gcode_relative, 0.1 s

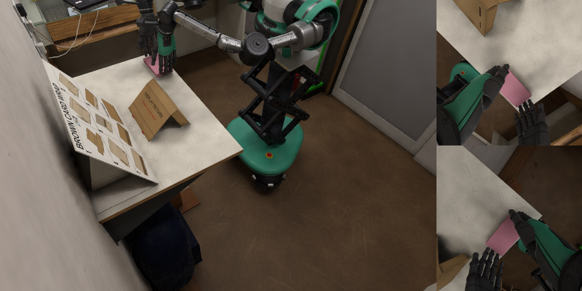R 607 -151 1044, 5 86 -51, 10 -52 -85, 29, tips 56 104 74, 27 143 97, 4 152 104, -18 144 98, -40 123 85. L 606 -123 1051, 5 -85 -52, -10 -52 85, 29, tips 55 -104 74, 27 -143 97, 4 -153 102, -18 -144 98, -40 -123 85. Base. Camera 934 932 1694, -33 -55 -77, -86 52 -1

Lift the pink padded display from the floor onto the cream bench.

T1 G91 G1 X-0.6 Y-0.3 Z-1.5 A0.0 B0.0 C0.0 S14.1
T2 G91 G1 X0.0 Y-0.9 Z-0.9 A0.0 B0.0 C0.0 S14.6
